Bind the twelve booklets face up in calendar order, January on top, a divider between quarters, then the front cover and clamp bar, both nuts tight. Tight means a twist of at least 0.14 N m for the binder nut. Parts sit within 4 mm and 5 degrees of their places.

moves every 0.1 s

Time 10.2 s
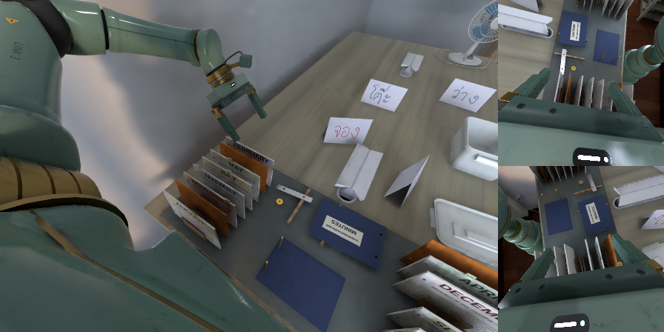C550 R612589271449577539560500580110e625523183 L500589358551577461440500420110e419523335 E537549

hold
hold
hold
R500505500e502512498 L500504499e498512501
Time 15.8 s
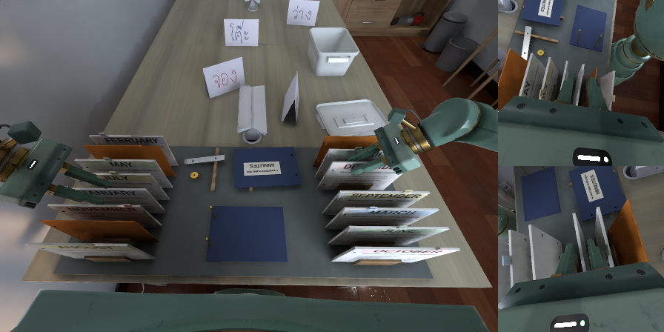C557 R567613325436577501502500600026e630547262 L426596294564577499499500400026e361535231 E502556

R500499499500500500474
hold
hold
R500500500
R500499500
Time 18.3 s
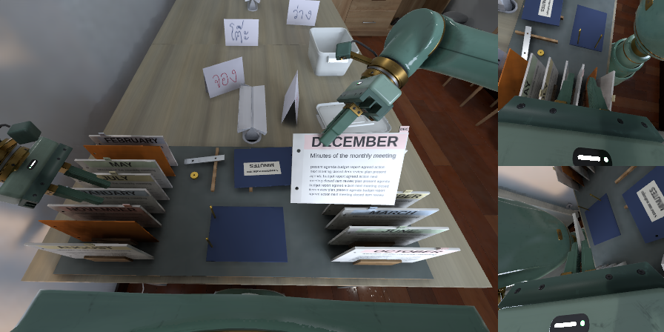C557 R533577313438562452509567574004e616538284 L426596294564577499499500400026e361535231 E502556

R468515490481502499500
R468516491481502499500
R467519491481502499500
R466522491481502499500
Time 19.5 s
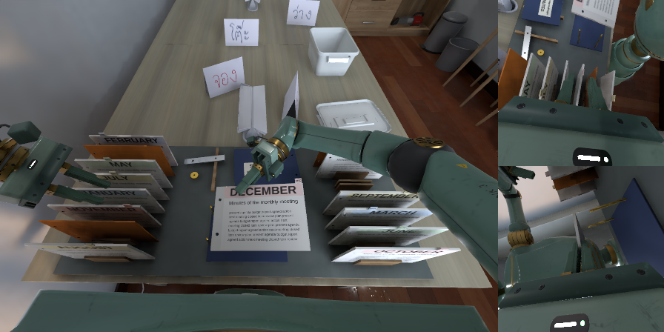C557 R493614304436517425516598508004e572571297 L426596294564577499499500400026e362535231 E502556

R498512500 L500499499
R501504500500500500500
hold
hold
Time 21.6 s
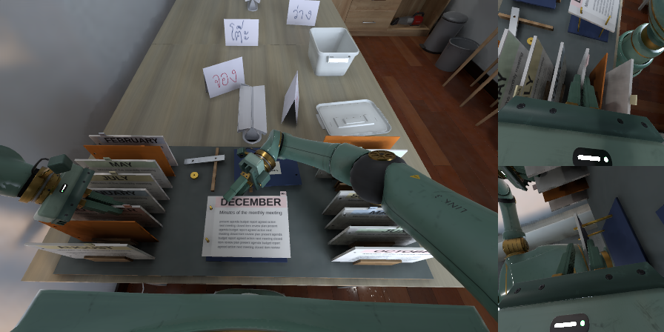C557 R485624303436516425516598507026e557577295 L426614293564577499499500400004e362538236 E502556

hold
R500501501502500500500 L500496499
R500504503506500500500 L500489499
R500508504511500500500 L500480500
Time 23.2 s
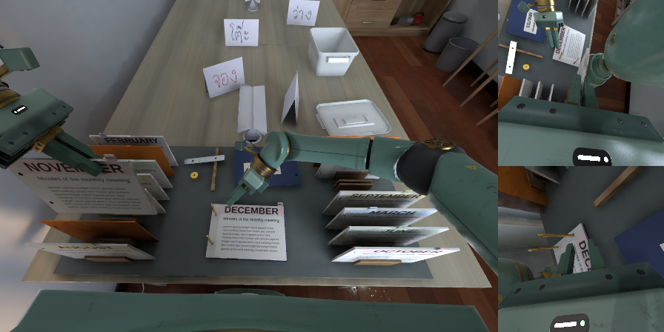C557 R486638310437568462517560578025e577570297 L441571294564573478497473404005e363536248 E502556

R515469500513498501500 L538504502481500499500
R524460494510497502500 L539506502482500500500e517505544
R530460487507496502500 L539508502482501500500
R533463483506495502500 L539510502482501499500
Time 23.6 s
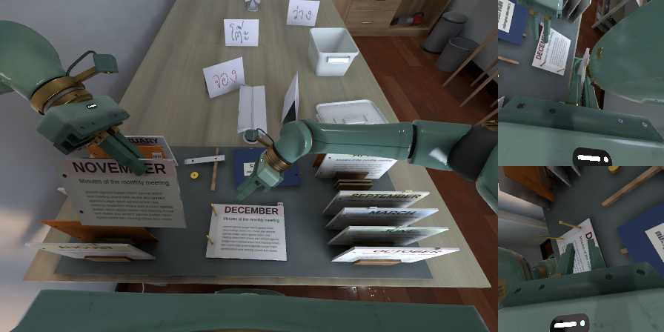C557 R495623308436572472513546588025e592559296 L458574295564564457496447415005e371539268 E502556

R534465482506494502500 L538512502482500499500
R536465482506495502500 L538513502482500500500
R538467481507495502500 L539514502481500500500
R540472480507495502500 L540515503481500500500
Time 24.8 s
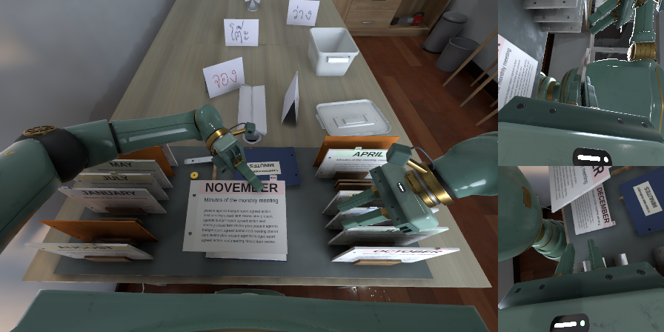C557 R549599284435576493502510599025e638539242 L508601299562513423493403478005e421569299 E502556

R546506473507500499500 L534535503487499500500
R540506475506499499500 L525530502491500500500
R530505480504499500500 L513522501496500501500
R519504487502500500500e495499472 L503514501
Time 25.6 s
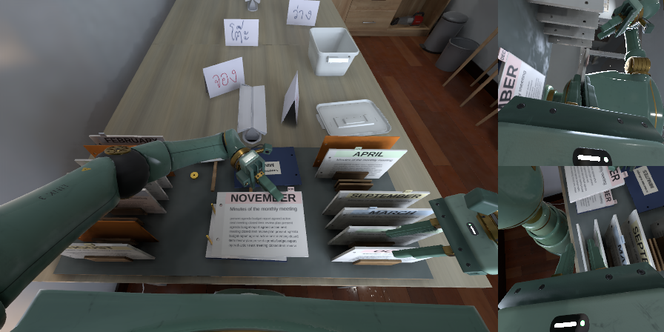C557 R567602273436577501502500600025e637536213 L519615301563502422493401491005e442578297 E502556

hold
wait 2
L499499499
hold
hold
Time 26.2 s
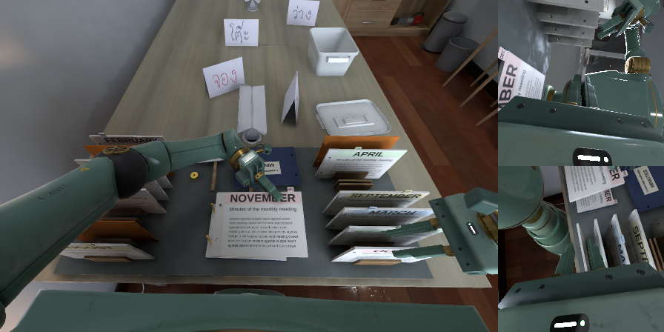C557 R567602273436577501502500600025e637536213 L519615301563502422493401491005e441578297 E502556

hold
R500506499 L493501503499501500500
R499512499 L486502505
R498520500 L485502505499502500500
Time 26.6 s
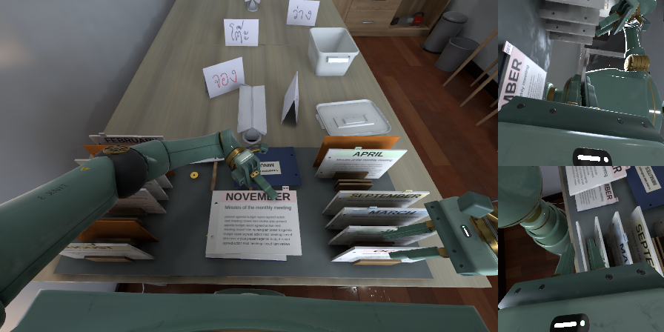C557 R567605272436577501502500600025e637536214 L515616302562502422493401492005e441578297 E502556

R498524500 L488502504
R498521500 L493503502499501501500
R499515500 L497505501
R499508499 L499507500
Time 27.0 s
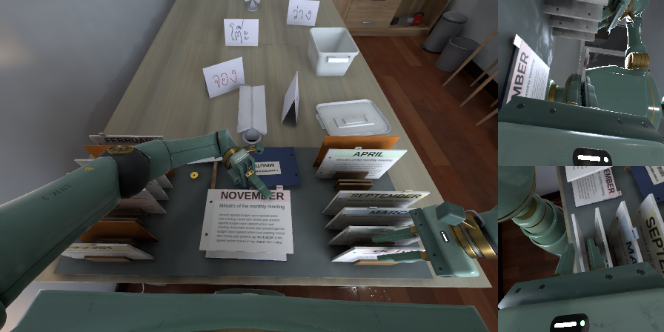C557 R567614272436576501502500600025e638537219 L512618303561501421493400493005e443578297 E502556

L500508499
L500511499
L500513499
L500509499
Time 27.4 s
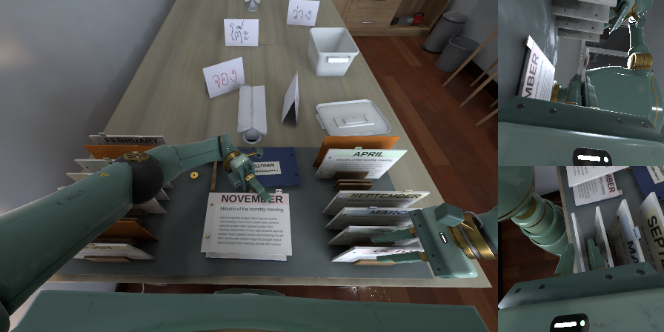C557 R567614272436577501502500600025e638537220 L512623303561501421493400493005e449580295 E502556

hold
hold
hold
R500500500500499500474 L500499500500500500521
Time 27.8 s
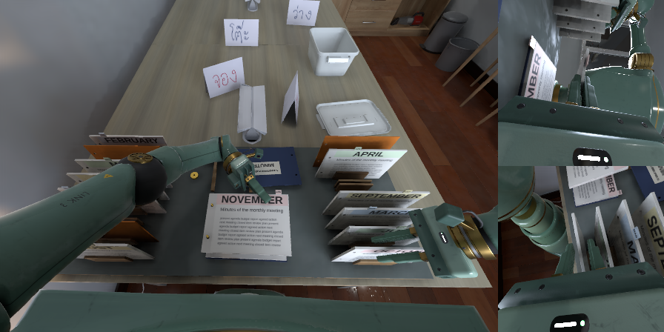C557 R567614272436577501502500600023e638537220 L512623303561502421493400493005e450580295 E502556

hold
R500500500500500500500
hold
R500494500 L500501501502500499500
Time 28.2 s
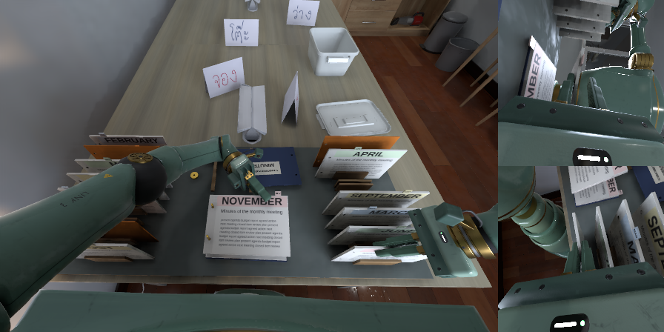C557 R567614272436577500501500600005e638537220 L512623303561502421493401493026e450580295 E502556

R500485500 L500504503505500499500
R500476500 L501507505510500500500
R500468500 L501510507515500500500
R503460500 L500511508518500499500
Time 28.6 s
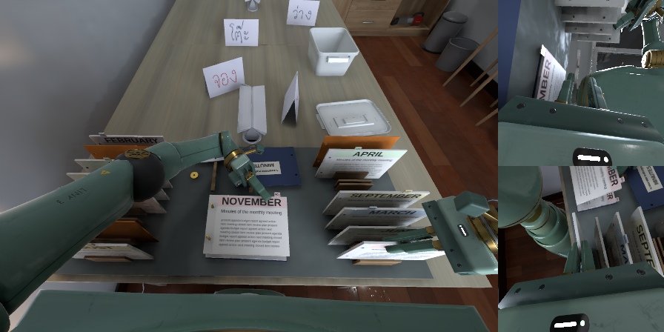C557 R567603273436577501502501600005e638535215 L512627305561515422492403476026e449578296 E502556

R507453499501500500500e494500475 L500512508519500499500
R511449498 L500511507519500499500
R512447499 L500511506520499499500
R506451501497500500500 L499511505519499499500
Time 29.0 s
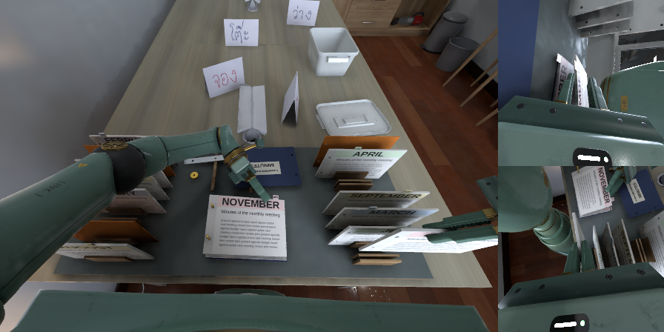C557 R572581273436577501502500600004e635535206 L512632308561535429491414449026e441576298 E502556

R495458505492501500500 L500511505519500499500
R483471509486501500500 L500511504519500499500
R473487513483501500500 L500510503519500499500
R467498514481502500500 L499505504519500499500
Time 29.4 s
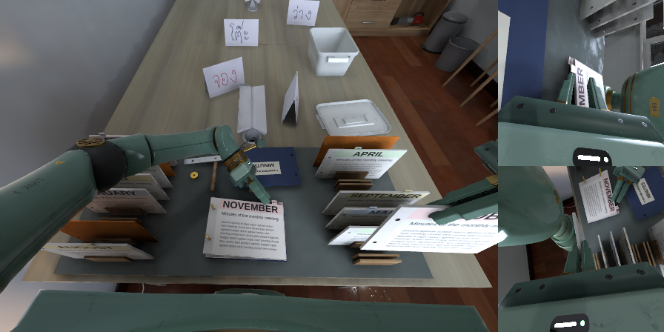C557 R563571277437576486504521598004e638534221 L513636309561553441490432428026e432575299 E502556

R466502514481502500500 L499497506518500499500
R466504514481502500500 L494484505515499499500
R466506514481502500500 L485470502512498499500
R466509514481503499500e486504555 L474463498510498500500
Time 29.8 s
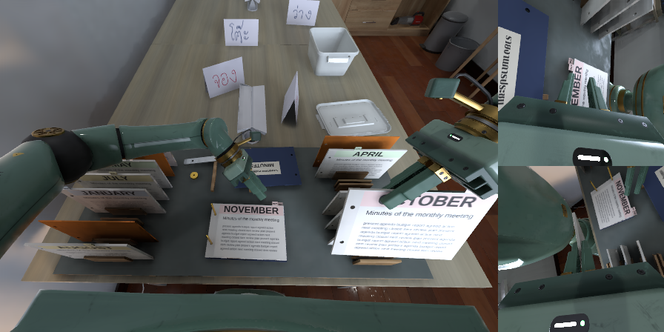C557 R549574283437570466506549587004e636536248 L508628311563563455491449415026e419569299 E502556

R466511514481503499500 L466463492508498501500
R466512514482502499500 L462466488506498501500
R465513514481502500500 L461467488506498501500
R465514515481503500500 L461468488506498501500
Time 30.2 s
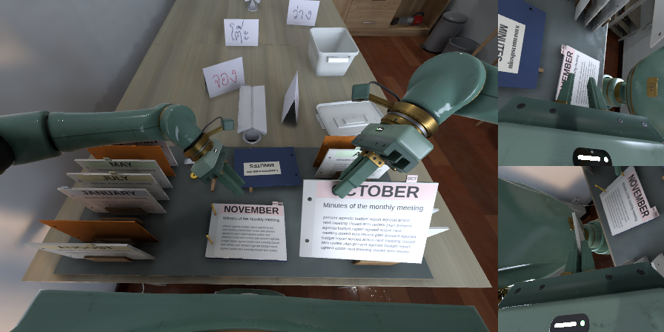C557 R534579289437558449510571570004e627540269 L493613307564569466495459409026e398557294 E502556

R465516515481503499500 L460470486506498501500
R465519515481503499500 L458473485506498501500e458475470
R463522515481503499500 L455477484507499500500e461477465
R463525515482503499500 L454482483507500500500
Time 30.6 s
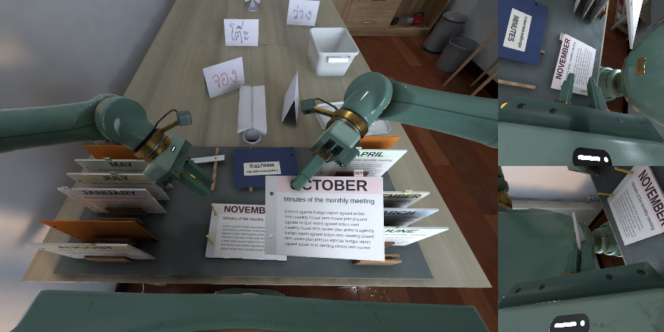C557 R519588295436543437513588546004e613549285 L475602301564573476499469405026e380547281 E502556

R463530515482502499500 L452487482508500501500
R463534514483502500500 L451492482508500501500
R463536514484503500500 L450496482508500500500
R465537513485503499500 L450499482509501500500
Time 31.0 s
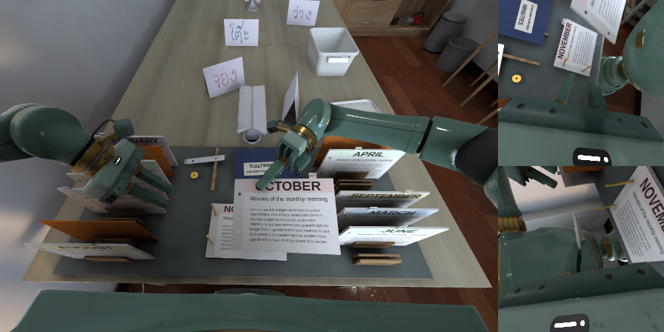C557 R503602301435527429515596523004e593561295 L454599293565575486500482402026e366541258 E502556

R466538513485503499500 L450501481509501500500
R473534510488502499500 L450503482508501500500
R484527506494501499500 L449506484508501501500
R494518502498501500500 L455506487507500501500
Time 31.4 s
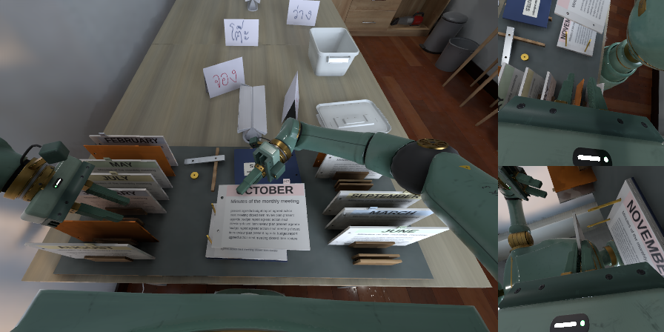C557 R493615305434517427516598509004e574571297 L434600286564576497499496400026e362536232 E502556

L465505490505500500500
R501502500 L478504493503501500500
L489502497
L496501499
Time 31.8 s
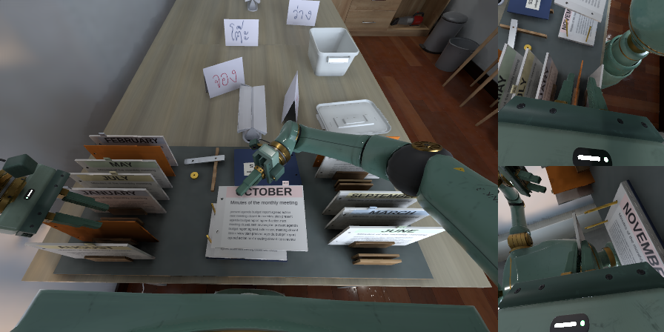C557 R493616305433517427516598508004e572573297 L425601284565576499499500400026e362533223 E502556

hold
hold
Le500505499
hold
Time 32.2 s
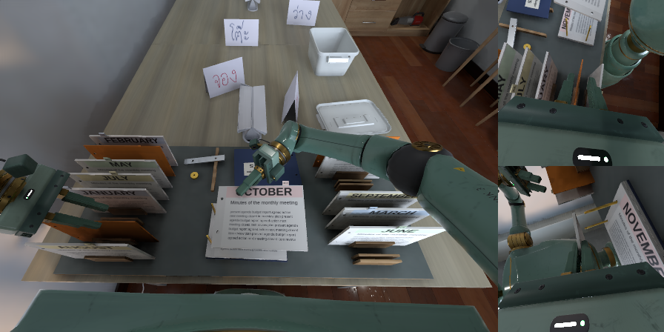C557 R493616305433517427516598508004e572572297 L425601284564577499498500400026e362534222 E502556

R496501499499500499500 L500503499
R488502498 L500508499
R483504498499500500500 L500516499
R484503499499500500500 L500523499
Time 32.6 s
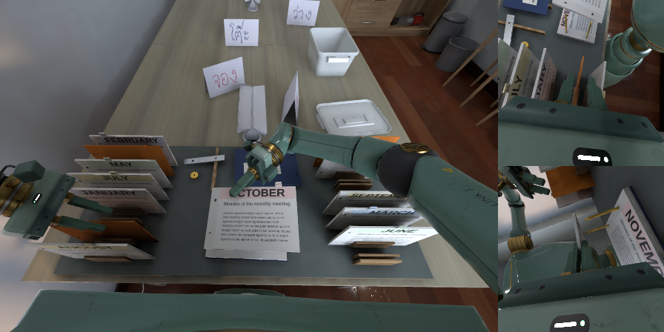C557 R488617304434516427516598507004e568574297 L425607284565576499498500400026e362535224 E502556

R489504498 L500523499
R495504499499500500500 L500518498
R499506499 L500512498
R500507499
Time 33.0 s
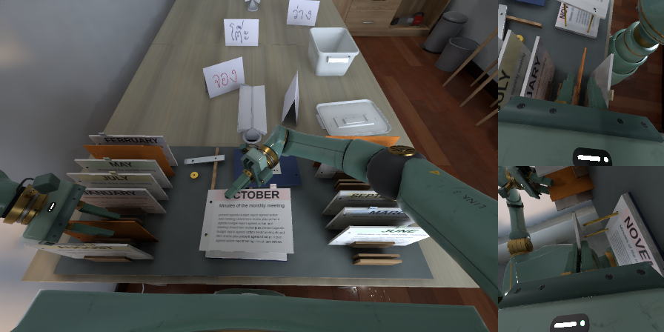C557 R486620304434516427516599506004e564575296 L425614283565576499498500400026e362536227 E502556

R500509500 L500501500
R500512500
R500511499
R500506500500500499500
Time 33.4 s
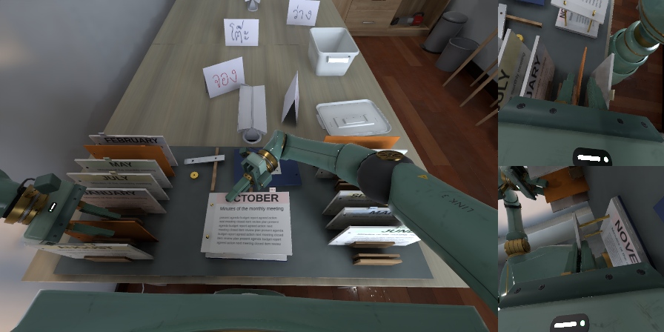C557 R486624304434516427516598506004e560577295 L425614283564577499498500400026e362536227 E502556

hold
hold
hold
R500500499500500500521 L500499499500500500474
hold
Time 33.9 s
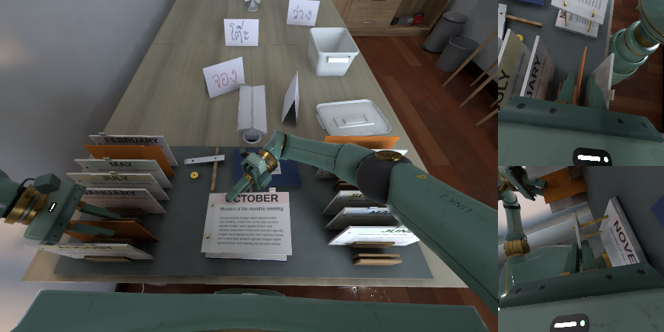C557 R486624304434516427517598507007e559577295 L425614283564577499499500400025e362536227 E502556

hold
R500499500
R500500501502500500500 L501496501
R500503503506500500500 L501489501
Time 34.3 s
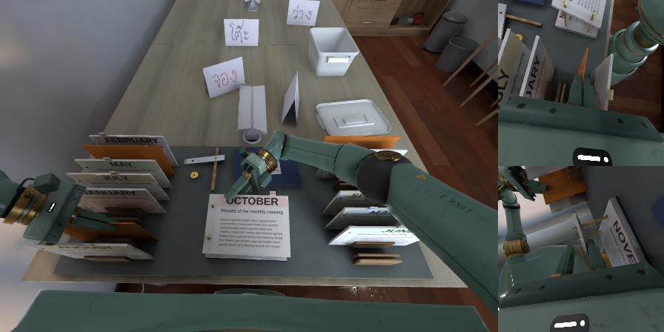C557 R486625304434517427517598508026e559577295 L425613283564576499499499400002e362536227 E502556

R501506505511500500500 L500480500
R501509508515500499500 L500472500
R501510509518500499500 L500463500
R501510508519500499500 L500455500501500500500
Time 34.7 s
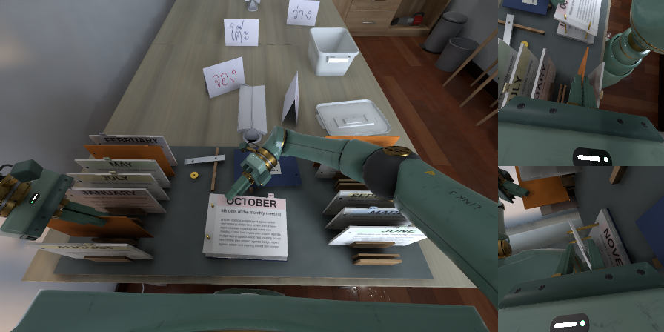C557 R486628307434532432517595527026e563575296 L425602283564577499499499400002e362534222 E502556

R501510506519501499500 L501450500
R501510506519501498500 L501447499e502500488
R501509505519500499500 L504448500498500499500e501503498
R500509504519500499500 L510451501495500499500
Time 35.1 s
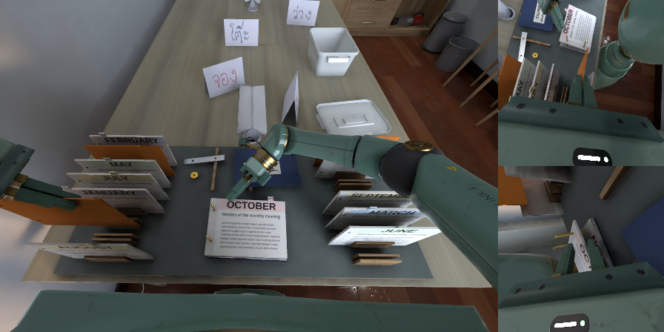C557 R486633309435550443518583553026e570572297 L426580284564577499499500400002e363533217 E502556

R500508503519500499500 L521464502490501499500
R501507503519500499500 L532481504485502499500
R501504504519501499500 L538495506482501499500
R501497506518501499500 L539500507481501500500
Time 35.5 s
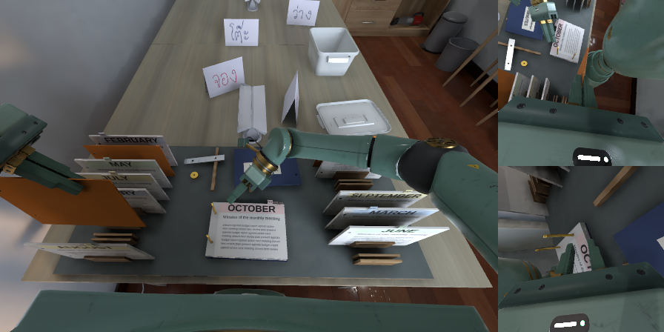C557 R486636311435565460520565574025e577570297 L437571285564575483497480402002e362534235 E502556

R506483505516499499500 L539502507481501500500
R516468504513497500500 L539504506481501500500e514506557
R526460501510496502500 L539506506482500500500
R533460497508494502500 L539508507482500500500
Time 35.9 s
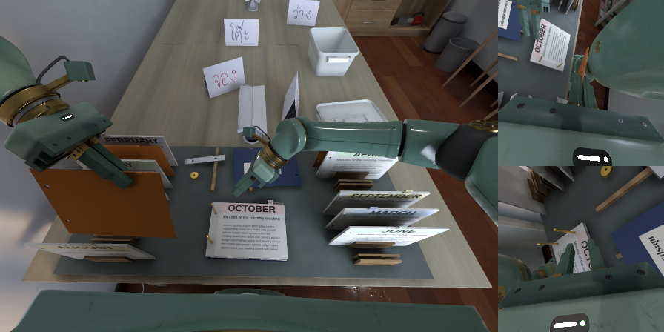C557 R492624313436571472517548586025e589560297 L454573289563567461496453412002e367538259 E502556

R537462494507493502500 L539511507482501499500
R538464493507493502500 L539512507481501499500
R539467492507494502500 L539512507481500500500
R542469492508495502500 L539514507482500500500
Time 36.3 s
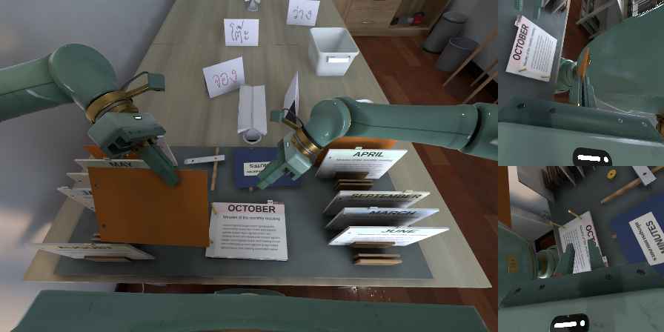C557 R508609310436573475508538592025e605550291 L471578292563553443494430429002e379544279 E502556

R545474492508495502500 L540516507482500500500
R548480492509496501500 L541517508481500500500
R550487493509497500500 L540520508482500500500
R552493493510498500500 L541524508482500500500
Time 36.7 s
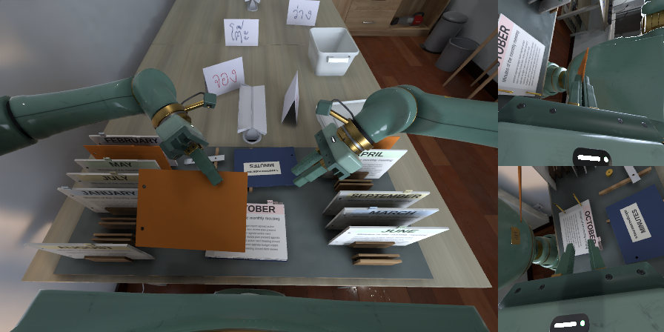C557 R528600308435574483502525597025e622543277 L488585295562535430494413451002e395554293 E502556

R553498493510499500500 L540528508483500500500
R553500493509499499500 L539531507485500500500
R553502493509499499500 L538533507486500500500
R553505494509500500500 L537534507486500500500
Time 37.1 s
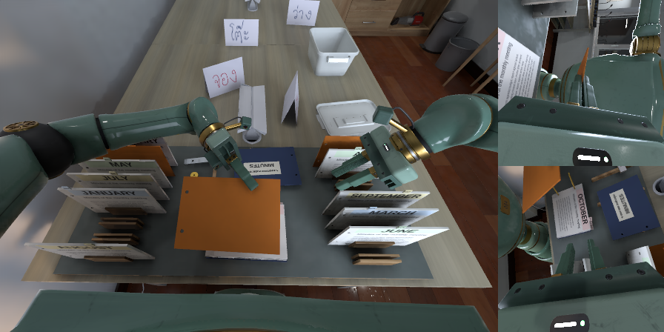C557 R551600305436576494501510600025e633541257 L505598299561517422493404473002e417566299 E502556

R546506495508500500500 L536535507487500500500
R535505496506500499500 L534535506488500500500
R522504498503500499500 L526530505491500500500
R510502499 L513523503495499501500
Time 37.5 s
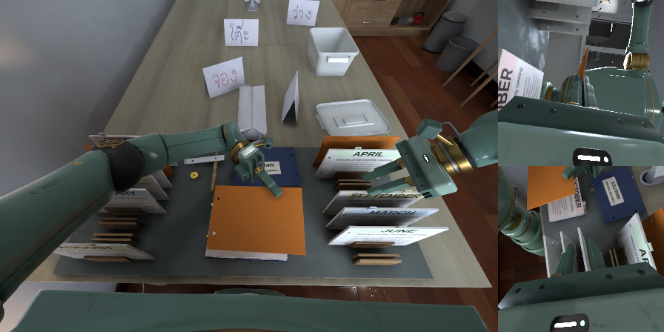C557 R566602304436577501502500600025e637540244 L518612301560503420492401491002e443576298 E502556

R503500499 L503514501
R499499499500500500500
hold
hold
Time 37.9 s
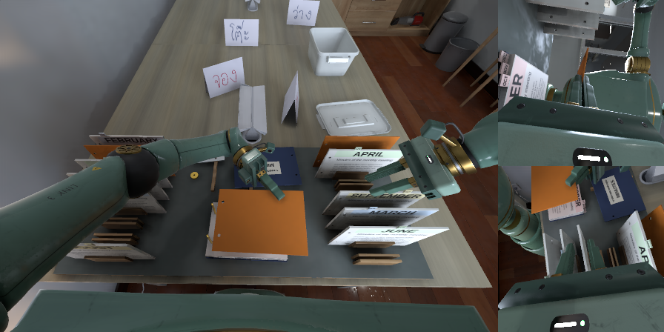C557 R567602304436577501502500600025e637539243 L520615302560503420493401492002e447577297 E502556

hold
R500506499 L491501502
R500512499 L483503503499500499500
R500519500 L481504503
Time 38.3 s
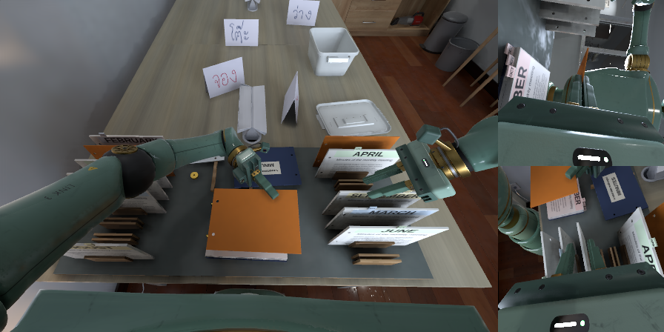C557 R567605304436577501502500600025e637540244 L515616303561501421492401492002e445577297 E502556

R500523500 L485503501
R500522499 L491504501500500500500
R500515499 L497505500
R501508499 L499506499
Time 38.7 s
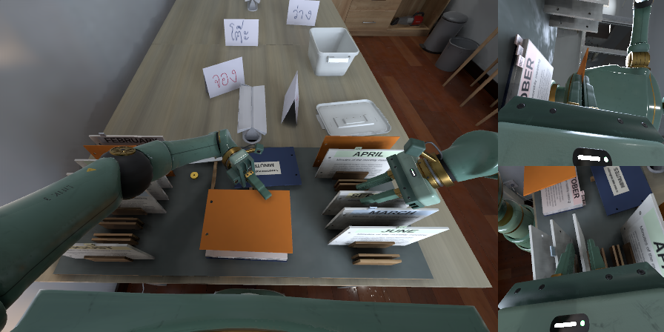C557 R567614304436577501502500600025e637542246 L512618303561501421492401492002e443578297 E502556

L500507499
L500512499
L500514499
L500510499
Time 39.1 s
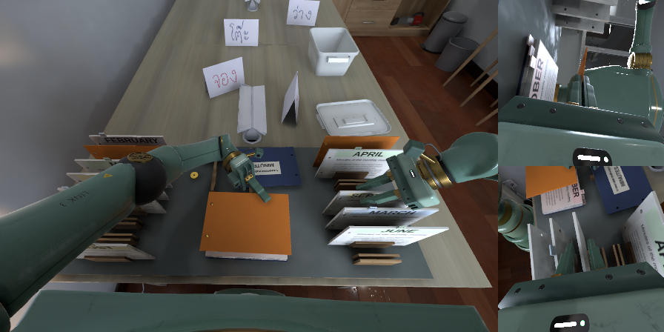C557 R567614303436577501502500600025e636543246 L512623303560501420494400494002e450580295 E502556

hold
R499499500 L500501500
hold
hold
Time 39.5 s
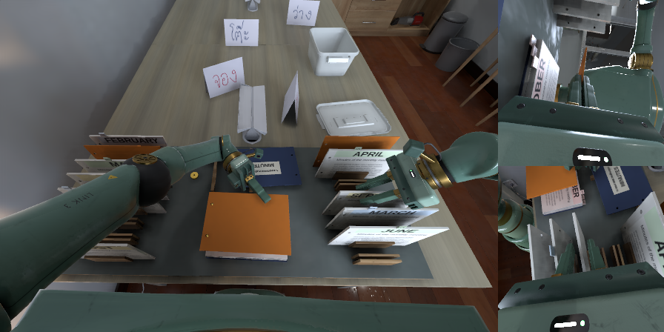C557 R567614304436577501502500600025e637543246 L512623303561501420494400494002e452580294 E502556

L500495500
L500491500
L500492500
hold
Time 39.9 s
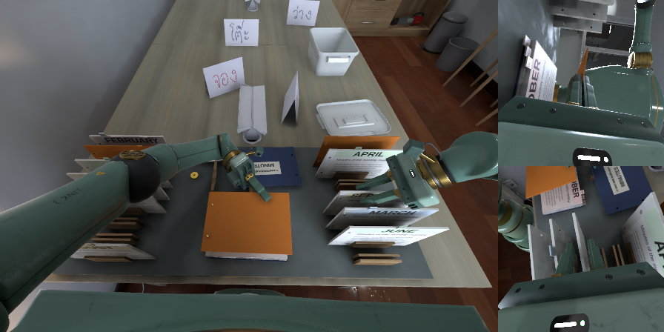C557 R567614304436577501502500600025e637543246 L512621303561501421492401492002e447579296 E502556

L500499499
L500502499
L500505499
L500507500
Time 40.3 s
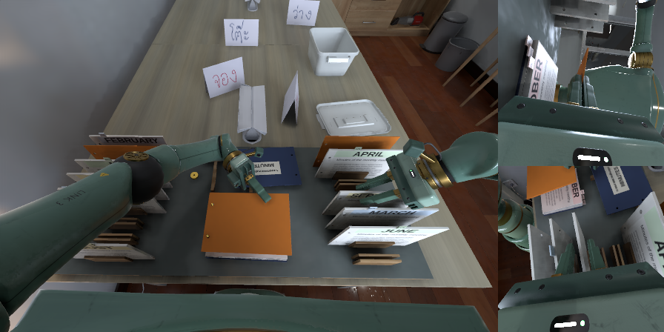C557 R567614304436577501502500600025e637543246 L512622303561501421492401492002e449580295 E502556

L500505500
hold
hold
hold
R500500499500500500474 L500500499500500500524
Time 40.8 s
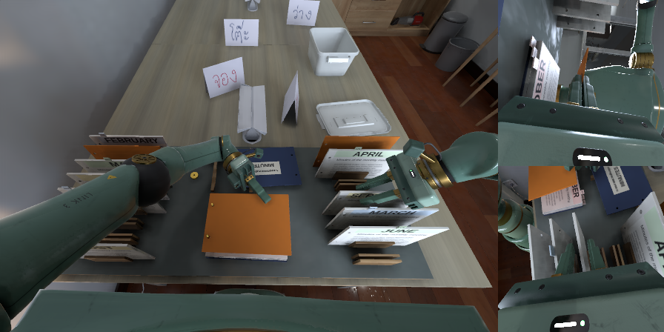C557 R567614304436577501502500600025e637543246 L512623303561501421492401492002e452580294 E502556

hold
hold
hold
R500495500 L500501501502500500500
